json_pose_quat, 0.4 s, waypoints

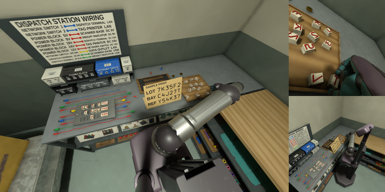R 327 -672 30, 0 0 -100, 91 -40 0, 25, tips 15 19 124, 15 74 125, 6 44 74, -10 40 66, -21 39 59. Base. Camera 9 127 773, 54 -18 -83, -32 -95 0
{"arm": {"position": [0.327, -0.672, 0.030], "rotation": [0.001, 0.838, 0.546, 0.000], "gripper": 0.025, "thumb": [0.015, 0.019, 0.124], "index": [0.015, 0.074, 0.125], "middle": [0.006, 0.044, 0.074], "ring": [-0.010, 0.040, 0.066], "little": [-0.021, 0.039, 0.059]}, "base": [0.000, 0.000, 0.000]}

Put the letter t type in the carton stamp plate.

{"arm": {"position": [0.327, -0.672, 0.028], "gripper": 0.016, "thumb": [0.015, 0.025, 0.124], "index": [0.015, 0.067, 0.126]}}
